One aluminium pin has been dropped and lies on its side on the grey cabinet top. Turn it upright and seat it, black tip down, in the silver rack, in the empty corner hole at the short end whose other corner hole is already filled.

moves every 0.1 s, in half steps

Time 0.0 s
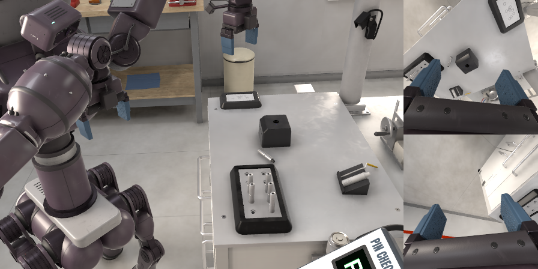C534 R436622446499600500570501571094e395605375 L521612530501600499570500572094e470553599

L500500500500500500460
L503506495500508500460e512514505
L507516486498518499460e532534512
L514534467498526499460e558550507
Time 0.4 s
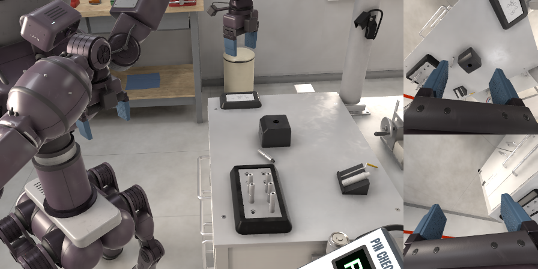C534 R436622446499600500570501571094e395605375 L522614527501600498576500565064e473556600

L520552445498532499473
L522562436498530499500
L521558440498524499500
L519552447499520498500
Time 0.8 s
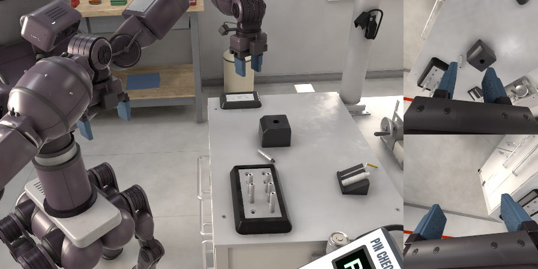C534 R436622446499600500570501571094e395605375 L526626515501600496588501548044e491571597

L518550450499518498500
L518556450498518501500e579632469
L519560447500518500500e564614460
L517566441499520498500
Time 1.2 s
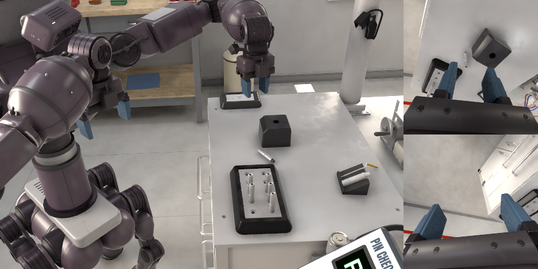C534 R436622446499600499570501572094e395605375 L530639504501600496593500536044e508598591

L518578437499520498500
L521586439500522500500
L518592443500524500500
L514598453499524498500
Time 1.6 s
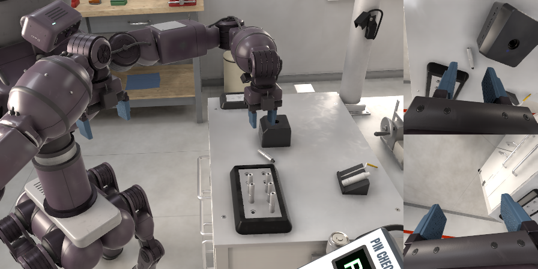C534 R436622446499600499570501571094e395605375 L534658491500600495598500520044e516618579

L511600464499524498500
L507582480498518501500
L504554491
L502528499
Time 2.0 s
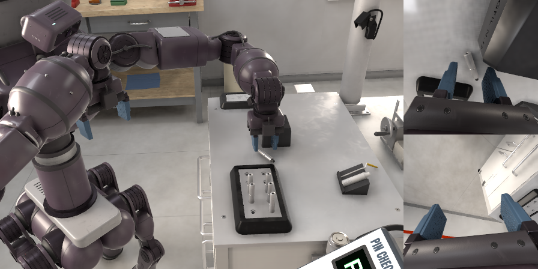C534 R436622446499600499570501571094e395605375 L536673487500600495600501510044e517629574

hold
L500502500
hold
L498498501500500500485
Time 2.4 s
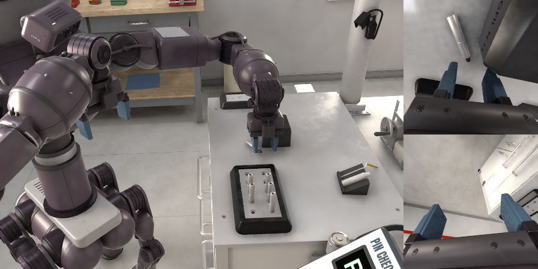C534 R436622446499600500570501571094e395605375 L536673487500600495600500510044e517629574

L482494501499494498500
L463488500497484497500
L452484505493476498500
L450484513491470498500
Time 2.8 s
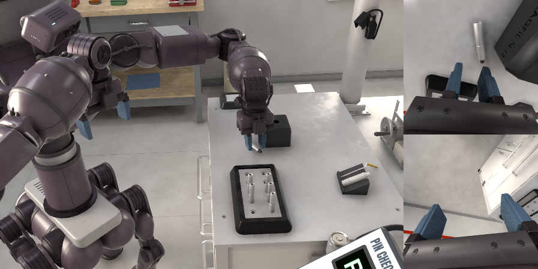C534 R436622446499600500570501571094e395605375 L527671488503600492597499523029e516628577

L459490523491468498500
L473496532493466496500
L490502540493468498500
L502506545493472498500
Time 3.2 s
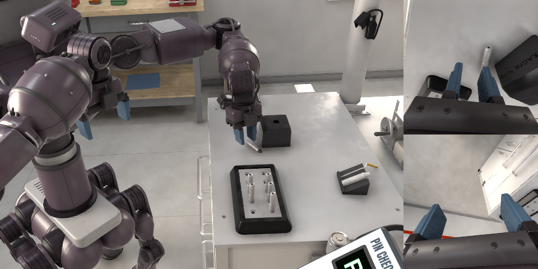C534 R436622446499600500570501571094e395605375 L523670495507599487589499546029e513621586

L506506540493478498500
L508504529496486499500
L506502515498492501500
hold
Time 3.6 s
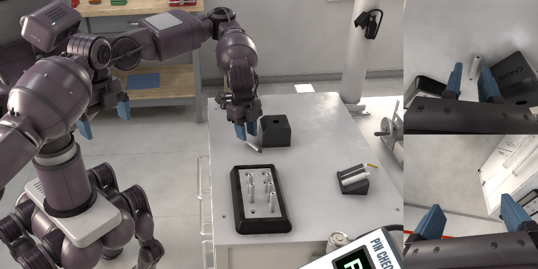C534 R436622446499600500570501571094e395605375 L524671500509598485584500554029e509614592

hold
L500500500
L500502500
L504512501
L507524504
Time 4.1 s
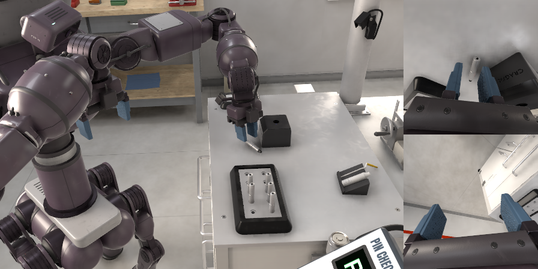C534 R436622446499600499570501571094e395605375 L524673500509598485584500554029e509615592

L507530502
L502530501
L500524500
L500514500
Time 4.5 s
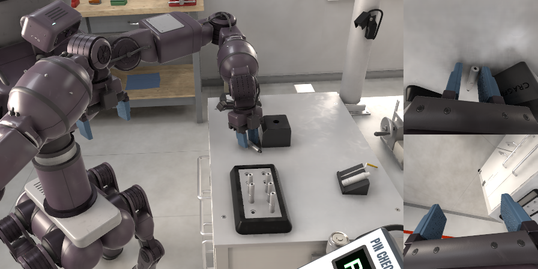C534 R436622446499600499570501571094e395605375 L525678501509598485584500554029e509618592

L500506500
hold
hold
L500500500500500500471
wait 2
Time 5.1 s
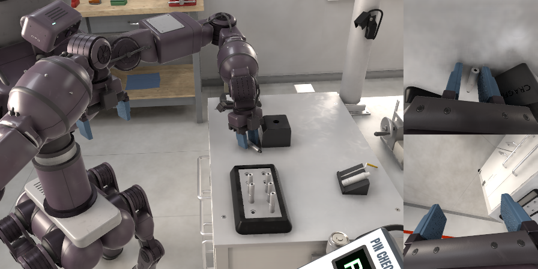C534 R436622446499600499570501571094e395605375 L525679501509598485584500554029e509619592

hold
hold
hold
hold
hold
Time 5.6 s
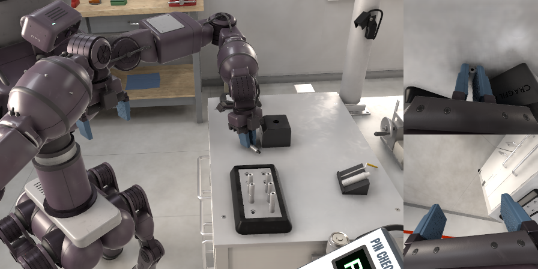C534 R436622446499600499570501571094e395605375 L525679501509598485584500554011e509619592

L499478498
L498454494502502499500
L499428482508506498500
L498418468515510496500
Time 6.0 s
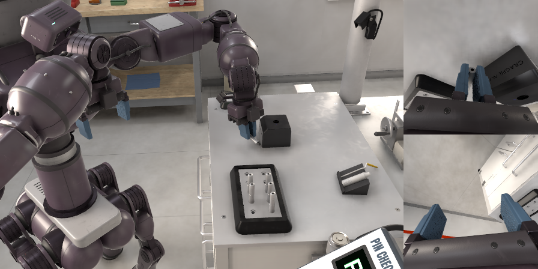C534 R436622446499600499570501571094e395605375 L525667498510599489586497551011e510616590

L499424459526518495500
L499436457535526493500
L499444457537528492500
L497454457533524491500
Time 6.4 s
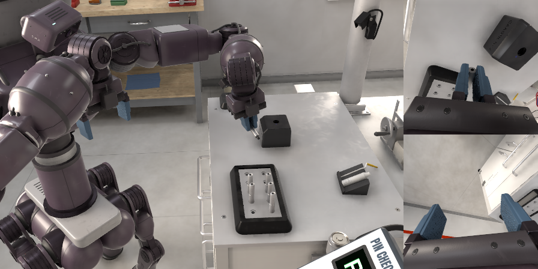C534 R436622446499600499570501571094e395605375 L525654489515598510593482533011e519622572

L497464459529520492500
L498468461527520493500e517478423
L497468459525520493500e512440430
L497468459525518493500e509420433
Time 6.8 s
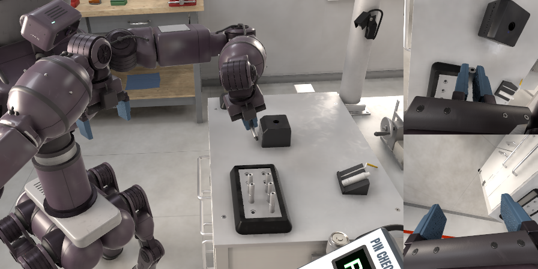C534 R436622446499600499570501571094e394604375 L524647480523593527595472514011e523617555

L497474459525518493500e507420432
L499476457525518493500e500422432
L499474451528520495500e493420421
L496468445529522492500e484416411
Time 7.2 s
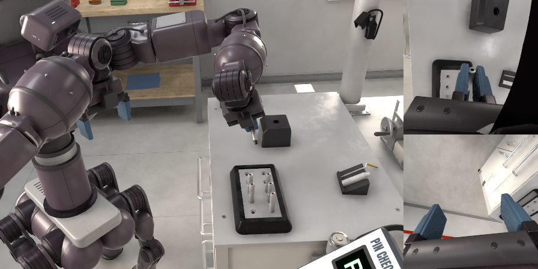C534 R436622446499600499570501571094e394605375 L524642470532585541594468494011e523600539

L495470441533524491500e476418403
L497476428539530492500e463418386
L496476416545534490500e448424369
L495478412548536487500e437438364
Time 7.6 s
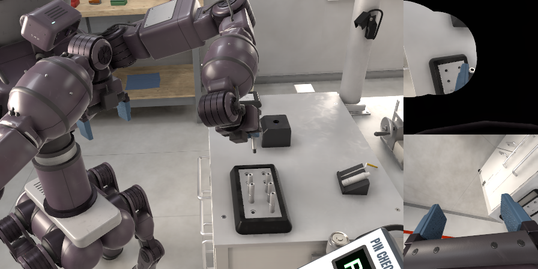C534 R436622446499600500570501571094e394605375 L523637454549567556587468463011e515583514

R498498501 L493484413548536487500e428456370
L494498417548536487500e421470376
L493508419548536487500e410478381
L492520425550538487500e413498393
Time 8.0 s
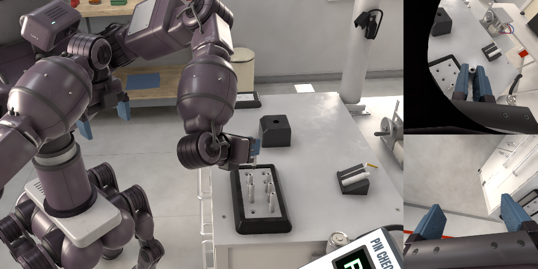C534 R436622446499600499570501571094e395605375 L522637437570540560570480431011e498575487

L494526431549538489500e431522413
L495548441543532491500e452548430
L497564449535526493500e464562441
L497572466522516496500e478564456
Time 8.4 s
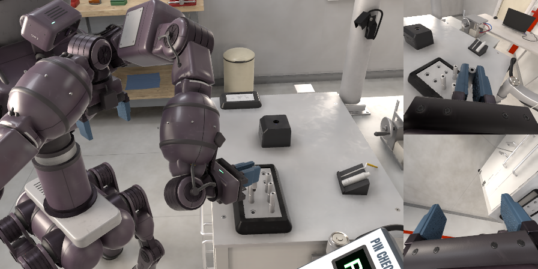C534 R436622446499600500570501571094e394605375 L521647425584518551552499415011e486583471

L497568482e491556473
L498552494
L501528498
L500510500
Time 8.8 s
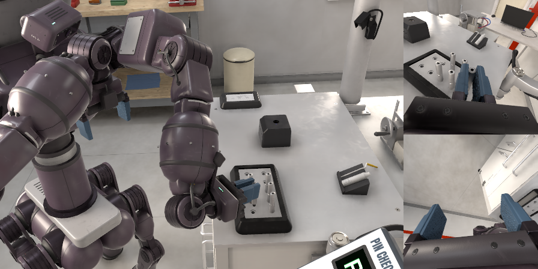C534 R436622446499600499570501571094e395605375 L521655423584517551551500414011e485591467

hold
hold
hold
hold
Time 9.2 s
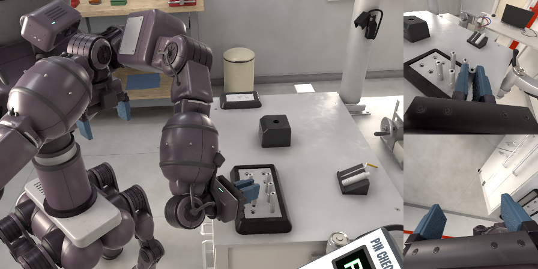C534 R436622446499600500570501571094e395605375 L521656423584517551551500414011e485592467

hold
L498498501
hold
hold
hold
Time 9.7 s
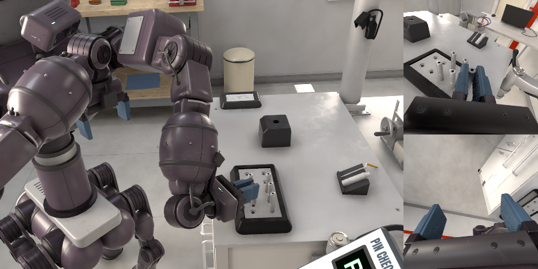C534 R436622446499600500570501571094e395605375 L521656423584517551551500414011e485592467

L501506502
L501516504
L501522504
L500520500
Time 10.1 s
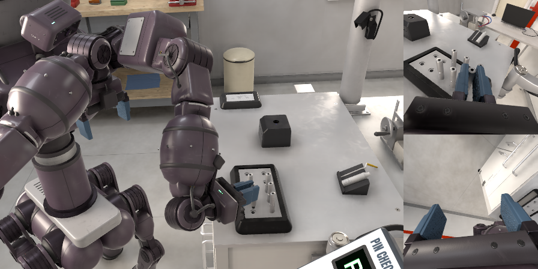C534 R436622446499600500570501571094e395605375 L521658424584517551551500414011e485594467

L500514500
L500510500
L500508500
L500510500
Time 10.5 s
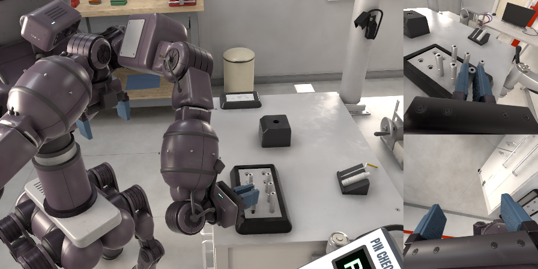C534 R436622446499600499570501571094e395605375 L521661424584517551551500414011e485596466

L500510500
L500512500
L500512500
L500510500
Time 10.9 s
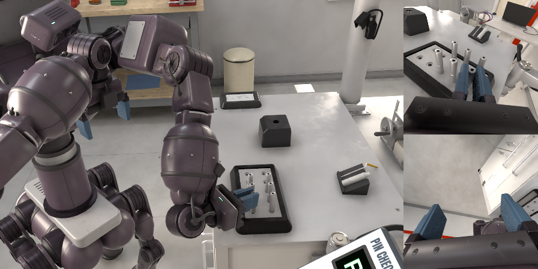C534 R436622446499600499570501571094e395605375 L521663424584517551552500414011e485598466

L500506500
hold
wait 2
L500500500500500500514
L500500500500500500511
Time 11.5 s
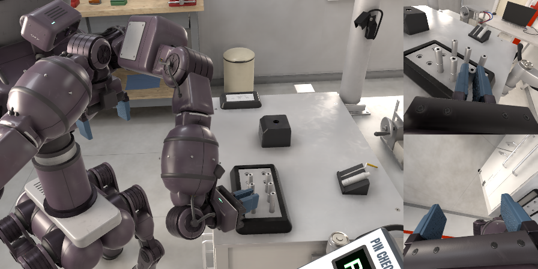C534 R436622446499600500570501571094e395605375 L521664424584517551551500414011e485598466

hold
hold
L498498499
L488492493
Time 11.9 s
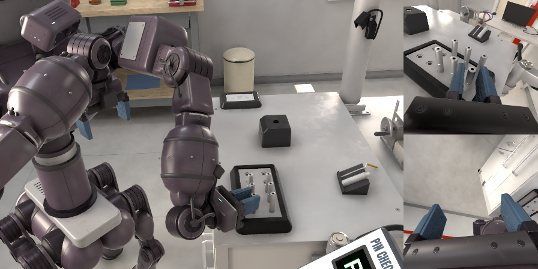C534 R436622446499600499570501571094e395605375 L520664424584517551551500414022e485598466

L477482485
L468458480e479470491
L463434479e476454494
L469418484e480444503
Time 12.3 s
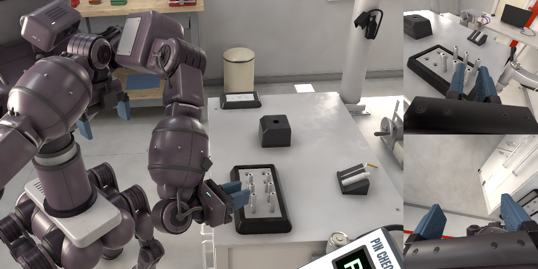C534 R436622446499600499570501571094e395605375 L514653419585517550551500414022e481592464

L478414489500500500528e488442507
L488430495e492452508
L493452496
L498472499
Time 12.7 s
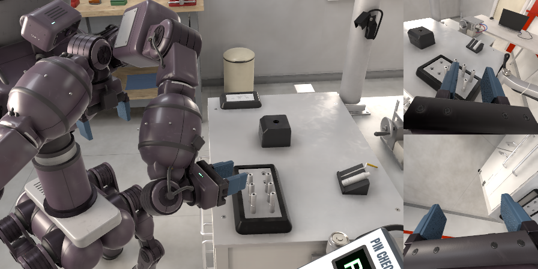C534 R436622446499600500570501571094e394605375 L511639418585517550551500414047e479582466

hold
hold
hold
hold
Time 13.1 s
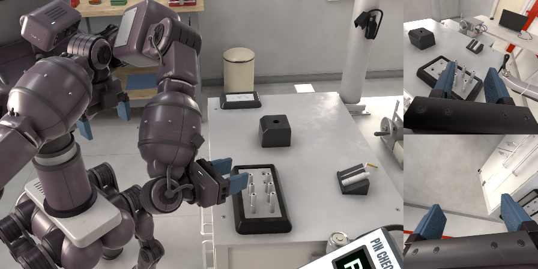C534 R436622446499600500570501571094e395605375 L511639418585517550551500414050e479582466

hold
hold
hold
hold
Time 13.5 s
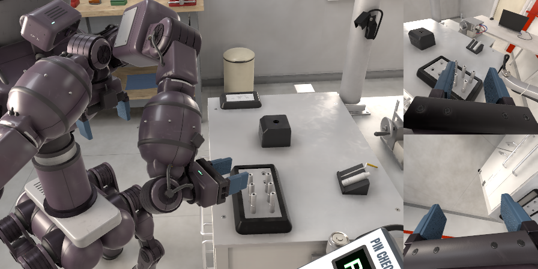C534 R436622446499600500570501571094e395605375 L511639418585517550551500414050e479581466

hold
hold
hold
hold
